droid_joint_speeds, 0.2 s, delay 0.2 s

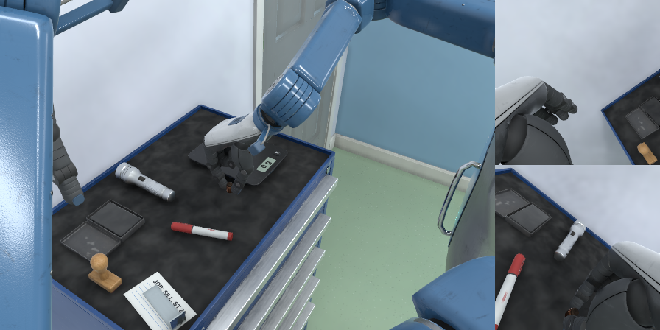R joints 91 27 -102 123 47 -84 100, 621 17 1023, 0 1 -100, 100 3 0, 1, tips 21 51 176, 22 82 178, 10 64 90, -14 60 80, -31 59 72. L joints 62 57 -21 118 65 -109 37, 653 397 1319, 0 0 -100, -100 0 0, 136, tips 21 15 175, 30 -148 177, 6 -149 178, -18 -150 173, -40 -147 146. Torso joints 454. Camera 202 588 1651, 42 -65 -63, -84 -54 0

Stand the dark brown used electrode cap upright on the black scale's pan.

[0.06, 0.12, 0.05, 0.03, 0.08, 0.03, -0.11, 1.00, 0.000, 0.000, 0.000, 0.000, 0.000, 0.000, 0.000, 0.000, 0.000, 0.000, 0.000, 0.000, 0.000, 0.000, 0.000, 0.00, 0.00, 0.00, 0.01, 0.00, 0.00, 0.01, 0.00, 0.000, 0.000, 0.000, 0.000, 0.000, 0.000, 0.000, 0.000, 0.000, 0.000, 0.000, 0.000, 0.000, 0.000, 0.000, 0.001]
